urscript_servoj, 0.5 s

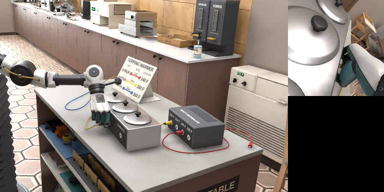R joints 57 1 37 -35 -82 75, 651 -343 27, -3 -1 -100, 28 -96 0, 3, tips 17 34 106, 18 58 108, 7 45 63, -10 43 56, -22 42 51. Torso joints 332. Base. Camera 648 -1589 600, 13 94 -33, 99 -12 5
servoj([0.9959, 0.0195, 0.6385, -0.6180, -1.4286, 1.3087])
rq_move(247)
set_thumb([0.017, 0.034, 0.106])
set_index([0.018, 0.058, 0.108])
set_middle([0.007, 0.045, 0.063])
set_ring([-0.010, 0.043, 0.056])
set_little([-0.022, 0.042, 0.051])
set_torso([0.332])
set_base([0.000, 0.000, 0.0000])

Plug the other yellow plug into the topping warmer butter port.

servoj([0.9600, 0.0236, 0.7120, -0.5946, -1.4109, 1.3200])
rq_move(255)
set_thumb([0.019, 0.039, 0.103])
set_index([0.019, 0.052, 0.104])
set_middle([0.006, 0.045, 0.063])
set_ring([-0.010, 0.043, 0.057])
set_base([0.000, 0.000, 0.0001])
